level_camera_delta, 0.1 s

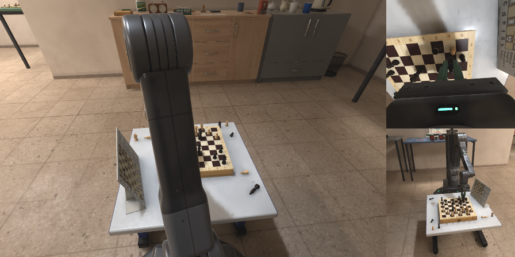R -72 580 578, 0 100 0, -100 0 -9, 13. Base. Camera 1075, 0 61 79, 100 0 0

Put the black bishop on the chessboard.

R500513501500500500495 B500500500
